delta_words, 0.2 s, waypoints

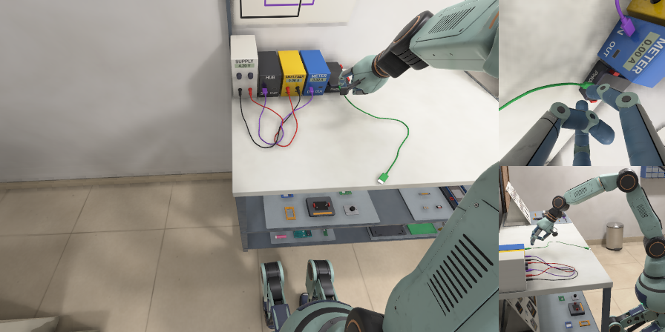R 315 385 548, -4 81 59, -5 -59 80, 23, tips 0 28 100, 13 8 147, -13 7 147. Base. Camera 451, 0 84 55, 100 0 0

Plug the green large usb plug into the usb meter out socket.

R up 6 near 4 tipnear 1 open 1t500500500i500500500m500500500
